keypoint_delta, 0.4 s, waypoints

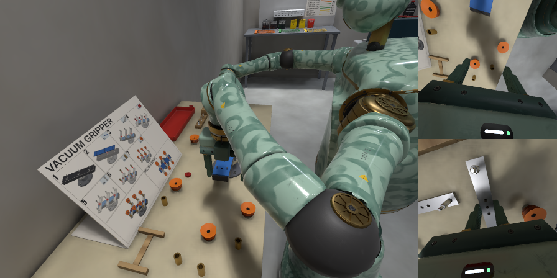R 67 538 1047, 0 100 1, 27 0 96, 27. L 17 384 416, 0 100 1, 97 0 -25, 74. Base. Camera 566, -4 55 83, 100 7 0

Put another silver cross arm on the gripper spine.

R506416465498499511502499489 L500500500 B500500500
